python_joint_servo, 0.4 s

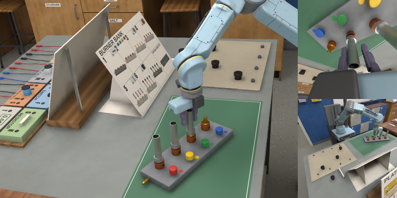R joints 7 50 61 96 -69 75 -94, 529 260 112, 0 0 -100, 64 77 0, 31. Torso joints 518. Base. Camera 262 1320 860, 31 -80 -52, -95 -30 -11
arm.servo_j([0.129, 0.879, 1.057, 1.669, -1.210, 1.315, -1.636])
arm.gripper.move(0.031)
torso.move(0.518)
base.move(0.000, 0.000, 0.000)

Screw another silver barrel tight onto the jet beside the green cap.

arm.servo_j([0.128, 0.879, 1.057, 1.671, -1.216, 1.315, -1.669])
arm.gripper.move(0.012)
